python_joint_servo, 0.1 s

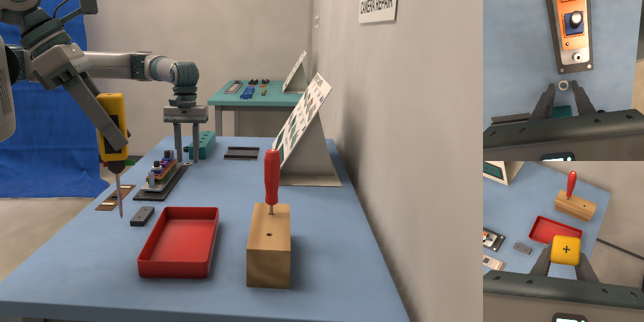R joints 111 85 -87 117 -92 82 -151, 552 -502 232, 52 4 -86, 8 -100 0, 42. L joints 87 21 -89 90 87 -90 -33, 639 64 21, 0 0 -100, -98 19 0, 40. Torso joints 571. Camera 695 -1205 402, 8 95 -30, 100 -9 0
right.servo_j([1.933, 1.476, -1.520, 2.041, -1.614, 1.439, -2.642])
right.gripper.move(0.042)
left.servo_j([1.515, 0.373, -1.550, 1.564, 1.518, -1.572, -0.571])
left.gripper.move(0.040)
torso.move(0.571)

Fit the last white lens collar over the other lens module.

right.servo_j([1.935, 1.477, -1.518, 2.042, -1.613, 1.441, -2.642])
right.gripper.move(0.032)
left.servo_j([1.505, 0.373, -1.554, 1.565, 1.508, -1.563, -0.570])
